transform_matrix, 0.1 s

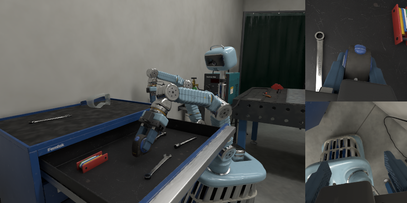R 425 -202 914, 0 0 -100, 0 -100 0, 94. L 578 556 916, 52 42 -74, 63 -78 1, 36. Camera 624 1164 1190, -14 -97 -19, -99 15 -2
right matrix: 1.000 0.000 -0.002 0.425 0.000 -1.000 -0.001 -0.202 -0.002 0.001 -1.000 0.914; gripper: 0.094
left matrix: 0.573 0.632 0.522 0.578 0.474 -0.775 0.417 0.556 0.668 0.008 -0.744 0.916; gripper: 0.036

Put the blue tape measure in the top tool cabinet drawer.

right matrix: 1.000 0.000 -0.001 0.424 0.000 -1.000 0.000 -0.202 -0.001 0.000 -1.000 0.914
left matrix: 0.574 0.631 0.522 0.582 0.474 -0.776 0.416 0.558 0.667 0.009 -0.745 0.912; gripper: 0.000
